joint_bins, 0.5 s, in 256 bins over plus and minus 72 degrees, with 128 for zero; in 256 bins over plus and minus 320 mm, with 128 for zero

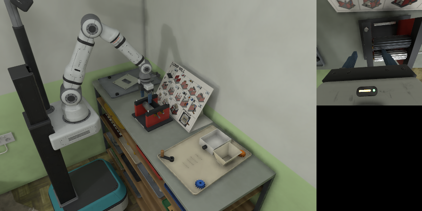R joints 18 20 121 0 39 -18, 472 -132 120, -1 0 -100, 1 -100 0, 74. Torso joints 493. Base. Camera -183 -1237 1018, 45 66 -60, 83 -56 0

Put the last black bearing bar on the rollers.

127 124 127 128 133 129 176 128 128 128 128
